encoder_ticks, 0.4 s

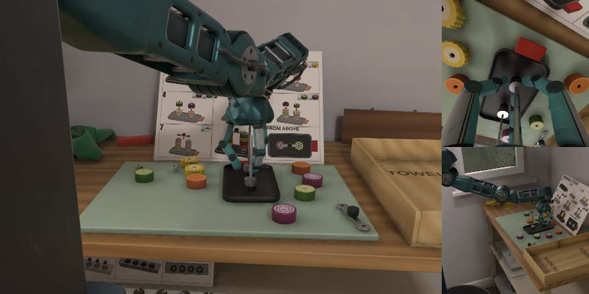R joints 28 63 34 40 -108 79, 608 -203 45, 1 0 -100, -14 -99 0, 29, tips 0 -23 152, 20 11 152, -20 11 152. Torso joints 604. Camera -232 -166 331, 96 3 -28, 3 -100 0
2364,2769,2433,2499,820,2950,29,0,-23,152,20,11,152,-20,11,152,604

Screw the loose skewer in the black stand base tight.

2365,2769,2434,2499,821,2951,7,0,-16,152,13,8,153,-14,9,152,604
